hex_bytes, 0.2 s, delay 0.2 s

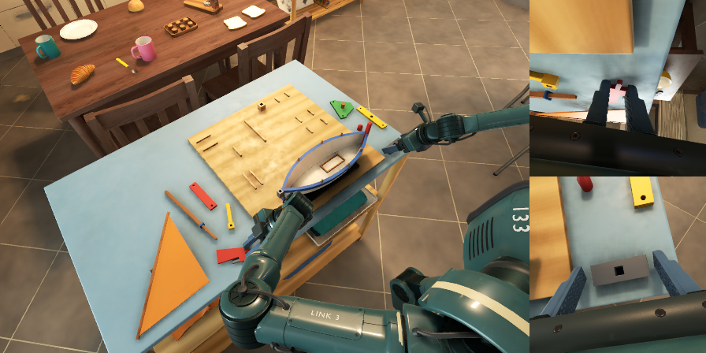R 414 795 680, -33 82 46, 80 -1 61, 85. L -73 803 317, -62 76 -20, 30 0 -95, 20. Base. Camera 820, -3 82 57, 100 4 0

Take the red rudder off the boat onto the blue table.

84B8027438008008003937AC80F74C800800800D1F800800800
